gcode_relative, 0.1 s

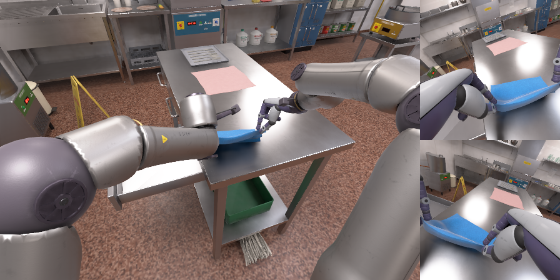R 510 -384 985, 4 32 -95, 100 -8 2, 0, tips 18 38 137, 23 55 138, 6 32 80, -11 28 71. L 517 -204 985, 1 -31 -95, -100 -4 0, 0, tips 16 -42 138, 23 -57 139, 6 -34 91, -11 -28 71. Camera 48 -28 1449, 68 -24 -69, -34 -94 0

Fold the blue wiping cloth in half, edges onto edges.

T1 G91 G1 X-13.6 Y1.4 Z-5.4 A0.0 B0.0 C0.0 S0.2
T2 G91 G1 X-13.8 Y0.9 Z-4.7
